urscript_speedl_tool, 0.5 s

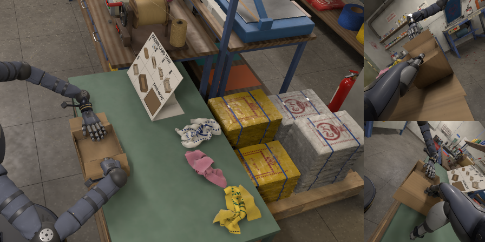R -172 1319 918, -7 99 16, -34 -17 93, 96, tips 15 -13 123, 22 103 125, 4 104 125, -12 107 122, -28 105 102. L -300 1435 1224, 13 85 -51, -46 51 73, 28, tips 56 -104 74, 26 -140 101, 4 -154 102, -18 -145 98, -41 -122 85. Base. Camera 2270, 8 72 69, 99 -11 0

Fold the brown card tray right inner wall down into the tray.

speedl(in_tool([0.002, 0.041, 0.078, 0.00, 0.00, 0.00]), a=5) # right
rq_move(0) # right
set_thumb([0.000, 0.000, 0.000]) # right
set_index([0.000, 0.000, 0.000]) # right
set_middle([0.001, 0.003, 0.000]) # right
set_ring([0.000, 0.000, 0.000]) # right
set_little([0.000, 0.000, 0.000]) # right
speedl(in_tool([-0.001, 0.001, 0.002, 0.00, 0.00, 0.00]), a=5) # left
rq_move(178) # left
set_thumb([-0.003, 0.000, 0.000]) # left
set_index([0.000, 0.000, 0.000]) # left
set_middle([0.000, 0.000, 0.000]) # left
set_ring([0.000, 0.000, 0.000]) # left
set_little([0.003, 0.001, 0.002]) # left
set_base([0.000, 0.000, -0.002])
